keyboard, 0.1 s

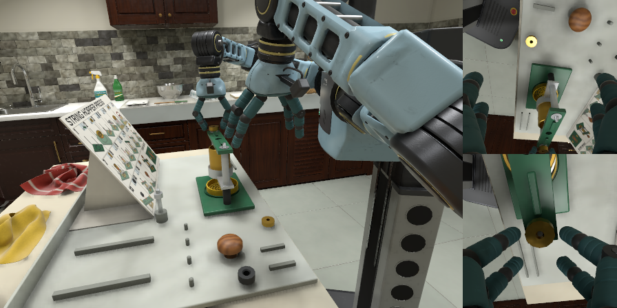R -60 183 779, 1 100 0, -100 1 -7, 38, tips 18 -27 131, 19 28 131, -19 27 131, -19 -27 131. L 58 135 493, -10 97 23, -93 -1 -36, 112, tips 18 66 131, 19 -66 131, -19 -67 131, -19 66 131. Base. Camera 377, -1 34 94, 100 4 0

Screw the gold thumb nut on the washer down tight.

R> r1
